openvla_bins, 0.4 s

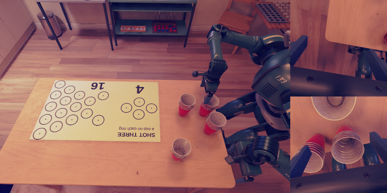R 332 -18 924, -1 58 81, 5 -81 58, 110. L 369 281 674, -1 58 81, 5 -81 58, 110. Base. Camera 975, 1 -58 -81

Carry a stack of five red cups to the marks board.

128 128 128 128 128 128 255 128 128 128 128 128 128 255 143 134 133
